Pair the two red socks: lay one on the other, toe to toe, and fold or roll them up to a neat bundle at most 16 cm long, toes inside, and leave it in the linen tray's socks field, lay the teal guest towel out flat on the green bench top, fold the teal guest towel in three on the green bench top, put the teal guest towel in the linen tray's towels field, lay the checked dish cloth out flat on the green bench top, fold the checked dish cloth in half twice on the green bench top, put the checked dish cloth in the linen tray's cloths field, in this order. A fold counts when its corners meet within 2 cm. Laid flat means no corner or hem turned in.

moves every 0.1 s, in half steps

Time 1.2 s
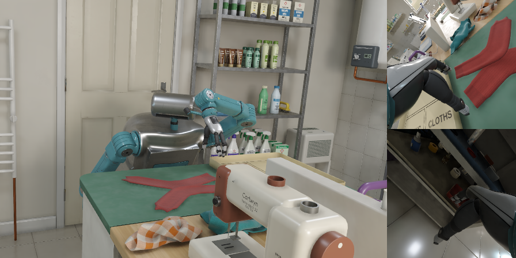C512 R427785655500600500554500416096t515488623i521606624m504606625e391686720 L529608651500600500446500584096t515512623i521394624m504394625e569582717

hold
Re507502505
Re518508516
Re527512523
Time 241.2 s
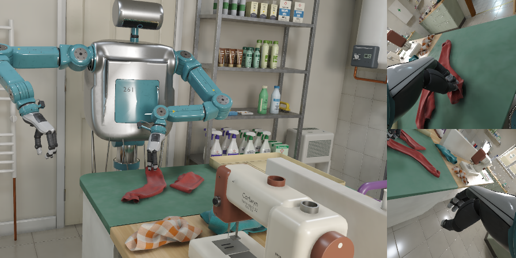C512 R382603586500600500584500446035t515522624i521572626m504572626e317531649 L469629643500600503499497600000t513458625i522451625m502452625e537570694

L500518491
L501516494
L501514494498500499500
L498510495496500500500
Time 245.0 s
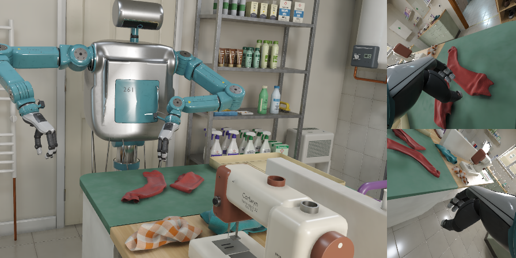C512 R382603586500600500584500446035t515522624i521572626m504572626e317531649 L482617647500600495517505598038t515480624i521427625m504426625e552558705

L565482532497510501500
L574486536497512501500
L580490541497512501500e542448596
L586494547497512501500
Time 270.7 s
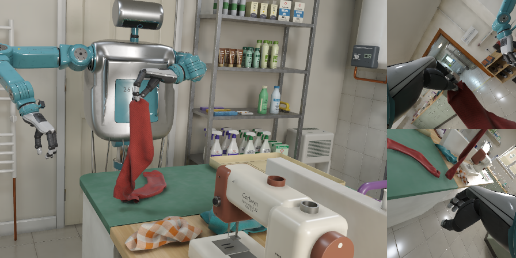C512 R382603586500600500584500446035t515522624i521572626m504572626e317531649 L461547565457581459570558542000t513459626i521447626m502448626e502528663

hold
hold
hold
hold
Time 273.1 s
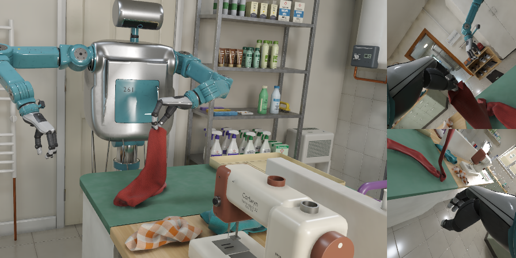C512 R382603586500600500584500446035t515522624i521572626m504572626e317531649 L476575591459588475580547537000t513459626i521447626m502448626e533545677

L510532534507492495500
L512532535506490496500e538500532
L509532536506490496500
L510530534506490496500
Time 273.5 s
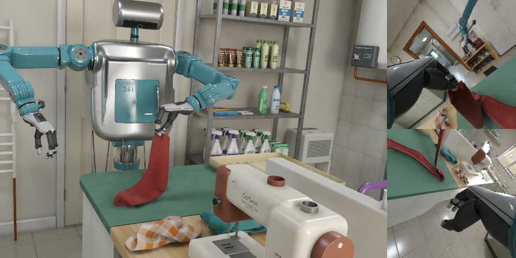C512 R382603586500600500584500446035t515522624i521572626m504572626e317531649 L478581597463590477579543543000t513459626i521447626m502448626e541545684

L510530534507490495500
L510532534507490495500
L508532533507490495500
L507532532505490494500
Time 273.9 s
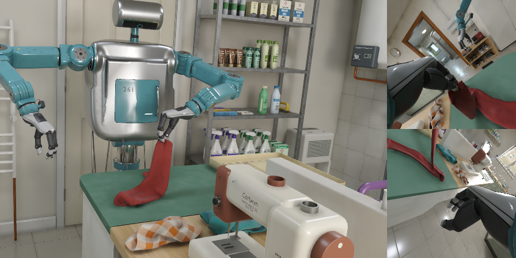C512 R382603586500600500584500446035t515522624i521572626m504572626e317531649 L481589606469593479576537552000t513459626i521447626m502448626e547545690

L506528529504490495500
L504518520
L501506507503498499500
hold
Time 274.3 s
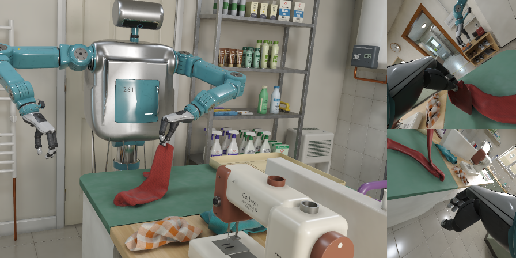C512 R382603586500600500584500446035t515522624i521572626m504572626e317531649 L482593610472594479575534557000t513459626i521447626m502448626e550543692

L500498500500500500500
hold
L500500500
hold
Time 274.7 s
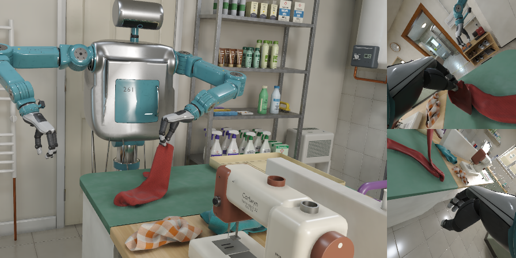C512 R382603586500600500584500446035t515522624i521572626m504572626e317531649 L482593610472594479575534557000t513459626i521447626m502448626e550543692

hold
hold
L495484491
L490468484496502503500
L488462483496504503500e495486488
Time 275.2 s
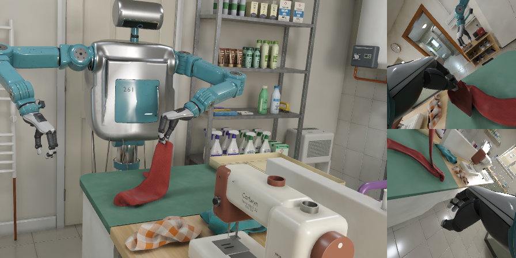C512 R382603586500600500584500446035t515522624i521572626m504572626e317531649 L481589608472593478575536556000t513459626i521447626m502448626e549542691

L488466488498504504500
L491464491496502503500
L492466494496502505500
L495470496496504505500
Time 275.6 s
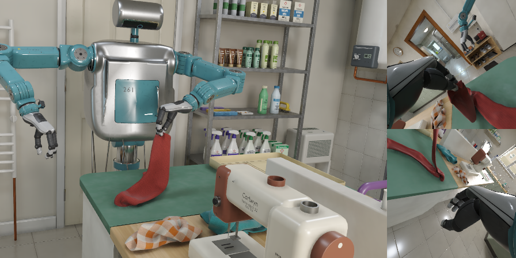C512 R382603586500600500584500446035t515522624i521572626m504572626e317531649 L478582606469592477575539554000t513459626i521447626m502448626e548540690

L496474498498504504500
L497476501498502504500
L497476505
L500478513498500504500
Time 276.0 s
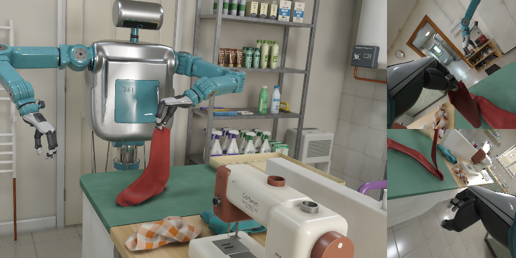C512 R382603586500600500584500446035t515522624i521572626m504572626e317531649 L478576606466591476575541552000t513459626i521447626m502448626e549539690

L500478522
L500480527499500502500e517482520
L500484527499500502500
L500492518
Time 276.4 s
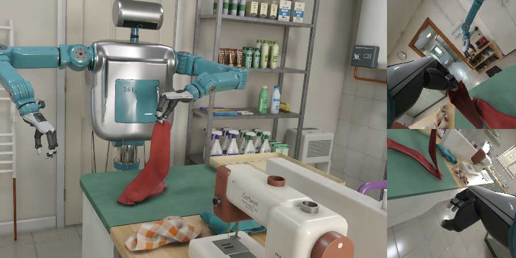C512 R382603586500600500584500446035t515522624i521572626m504572626e317531649 L478572611464590475574543551000t513459626i521447626m502448626e552536694

L502498505499500502500
hold
hold
hold
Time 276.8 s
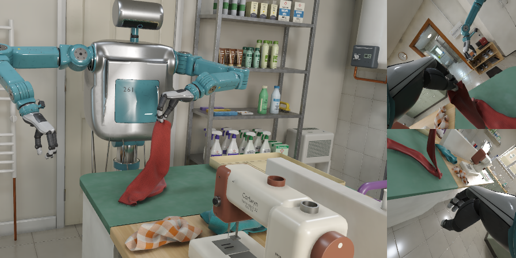C512 R382603586500600500584500446035t515522624i521572626m504572626e317531649 L478572612464590475574544551000t513459626i521447626m502448626e553537695

hold
L497500501
hold
hold
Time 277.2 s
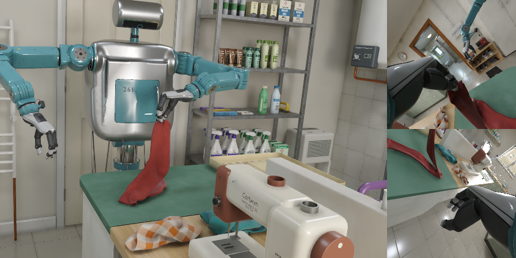C512 R382603586500600500584500446035t515522624i521572626m504572626e317531649 L477572612464590475574544551000t513459626i521447626m502448626e553537695

L498500499
hold
hold
hold
L504518506501496498500
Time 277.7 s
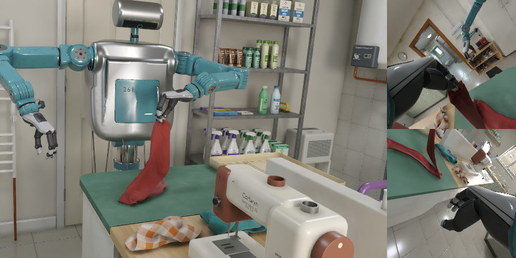C512 R382603586500600500584500446035t515522624i521572626m504572626e317531649 L477572612464590475574544551000t513459626i521447626m502448626e552537694

L505538512503492495500
L504544515504492495500
L504540515504492495500e506488505
L506538516504492495500
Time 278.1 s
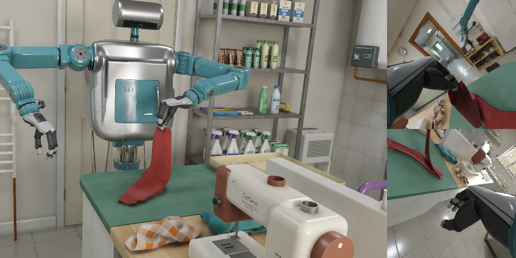C512 R382603586500600500584500446035t515522624i521572626m504572626e317531649 L478580615468591475572540556000t513459626i521447626m502448626e554536696

L506536514504490495500
L503538517504490495500
L502540519503490495500
L499540520503492495500
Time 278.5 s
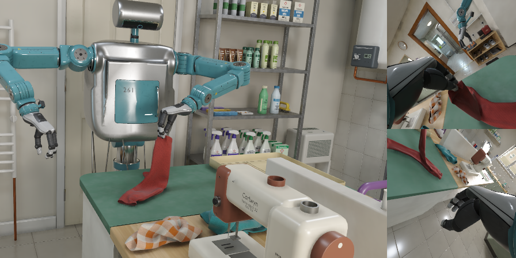C512 R382603586500600500584500446035t515522624i521572626m504572626e317531649 L480589618473593475569536563000t513459626i521447626m502448626e554532696

L498538519504492495500
L495538520507488495500
L494538522507484495500
L495536520507482495500
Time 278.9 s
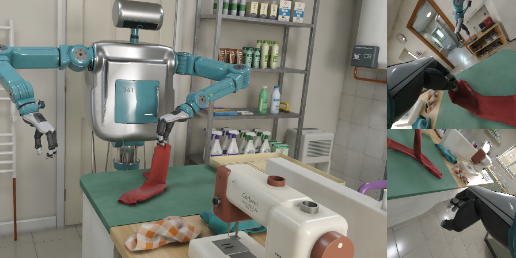C512 R382603586500600500584500446035t515522624i521572626m504572626e317531649 L479596622478595477566532568000t513459626i521447626m502448626e555537698

L493536519507482495500
L490536520507484495500
L491536522507484495500
L490534524507482495500
